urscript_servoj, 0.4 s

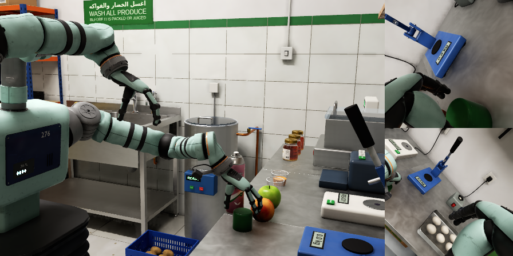R joints 136 44 -80 104 -117 106 -124, 405 25 340, 0 0 -100, 100 0 0, 81, tips 13 -10 103, 18 89 104, 3 89 105. L joints 56 51 -37 98 67 -98 68, 597 251 64, 4 17 -98, -100 5 -4, 76, tips 13 4 105, 18 -84 106, 3 -86 106. Torso joints 255. Camera 862 -722 486, -39 90 -19, 92 39 0
servoj([2.3767, 0.7693, -1.3992, 1.8233, -2.0457, 1.8537, -2.1564]) # right
rq_move(0) # right
set_thumb([0.013, -0.010, 0.103]) # right
set_index([0.018, 0.089, 0.104]) # right
set_middle([0.003, 0.089, 0.105]) # right
servoj([0.9703, 0.8871, -0.6519, 1.7023, 1.1666, -1.7029, 1.1935]) # left
rq_move(13) # left
set_thumb([0.013, 0.004, 0.105]) # left
set_index([0.018, -0.084, 0.106]) # left
set_middle([0.003, -0.086, 0.106]) # left
set_torso([0.255])

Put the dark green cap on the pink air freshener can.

servoj([0.9258, 0.8817, -0.6608, 1.6897, 1.1092, -1.6338, 1.1599]) # left
rq_move(40) # left
set_thumb([0.013, 0.001, 0.104]) # left
set_index([0.018, -0.081, 0.105]) # left
set_middle([0.003, -0.082, 0.105]) # left
